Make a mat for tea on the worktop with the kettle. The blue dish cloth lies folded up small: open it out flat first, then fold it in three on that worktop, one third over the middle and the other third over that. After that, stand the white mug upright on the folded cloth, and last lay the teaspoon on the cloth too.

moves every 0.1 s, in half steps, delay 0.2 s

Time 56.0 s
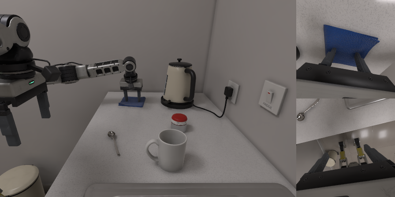C521 R432556338500600500502500400110e429514267 L479589465504598521401502510058e405548448

L446508469480488502500
L448506469480490502500
L454506474481492503500
L472504484488494502500
hold
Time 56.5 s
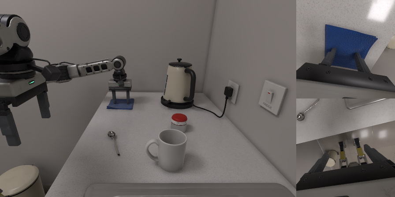C521 R432555338500600500502500400110e429514267 L465589456501600504400501500058e393550456

hold
hold
L485490500500500500494
L468478498500500500490
L451482497500500500489
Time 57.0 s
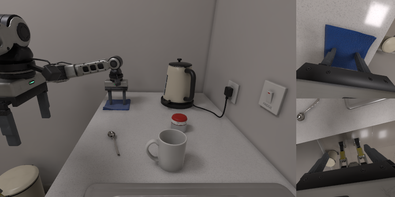C521 R433556338500600500502500400110e429514267 L462589455500600500400500499052e391549457

L443492496500500500485
L449502498
L460506498
L477514499499500502500
L492518499
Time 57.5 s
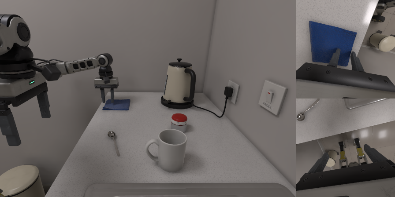C521 R432555338500600500502500400110e429514267 L449587454501600501400501498033e378547462

L500514500
hold
hold
L500502500500500500492
hold
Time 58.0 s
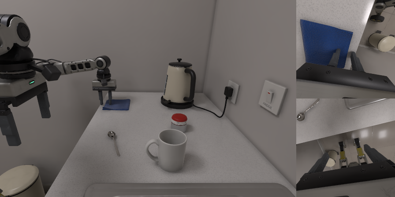C521 R432555338500600500502500400110e429514267 L448589454500600500400500498033e377547462

hold
hold
L500500500500500500491
hold
L500502500500500500492
hold
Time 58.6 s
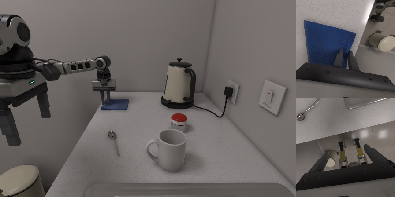C521 R432556338500600500502500400110e429514267 L448589454500600500400500498016e377547462

hold
hold
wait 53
L502486501
L506472500
L509464499
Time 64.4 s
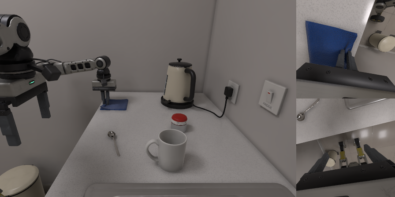C521 R432556338500600500502500400110e429514267 L448588454500600500400500498009e378547462

L506468500
L504480502
hold
hold
hold
